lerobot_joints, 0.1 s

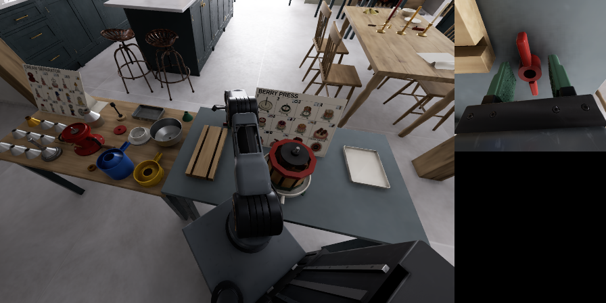R joints 28 70 55 0 55 99, 589 -287 787, 0 0 -100, 80 -60 0, 50. Torso joints 505. Base. Camera 0 127 1522, 48 -31 -82, -55 -84 0
{"j1.pos": 28.5, "j2.pos": 70.4, "j3.pos": 54.9, "j4.pos": 0.0, "j5.pos": 54.9, "j6.pos": 98.7, "grip.pos": 53, "t1.pos": 505.0, "forward.pos": 0.0, "left.pos": 0.0, "turn_left.pos": 0.0}

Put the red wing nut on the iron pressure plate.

{"j1.pos": 28.5, "j2.pos": 71.1, "j3.pos": 54.6, "j4.pos": 0.0, "j5.pos": 54.5, "j6.pos": 98.7, "grip.pos": 53, "t1.pos": 505.0, "forward.pos": 0.0, "left.pos": 0.0, "turn_left.pos": 0.0}
